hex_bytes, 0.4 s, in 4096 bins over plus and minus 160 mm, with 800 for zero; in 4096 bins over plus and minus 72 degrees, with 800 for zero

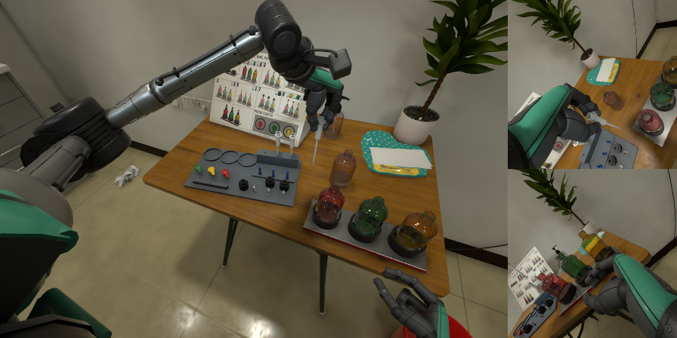R 236 485 158, -51 14 85, 86 0 51, 15, tips 15 32 124, 23 61 125, 6 62 125, -10 40 66, -22 39 60. L 124 280 407, 1 100 0, -82 1 -57, 5, tips 14 -36 125, 25 -57 126, 7 -54 125, -10 -41 61, -21 -40 55. Base. Head 27 39. Camera 1302, -4 71 71, 100 5 0

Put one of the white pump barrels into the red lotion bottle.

800800800800800800D7F800800800800800800800800800800800800800800800B2C8217DB7F17FF7FDFFF800800800800800800800800800800800800800800800800800800800800
